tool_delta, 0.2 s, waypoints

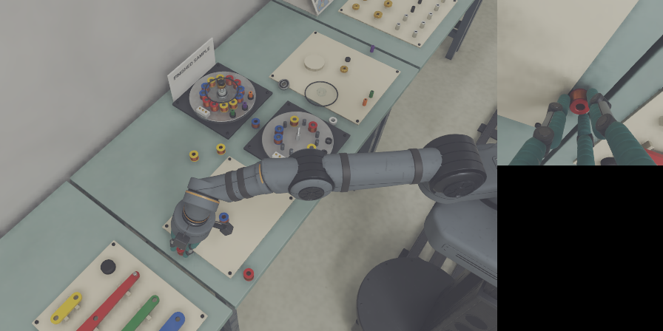R -204 1157 492, -30 96 -1, 58 17 -79, 27. Base. Camera 2035, -2 84 55, 100 2 0

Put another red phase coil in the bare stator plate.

R505496481500500500490 B500500500
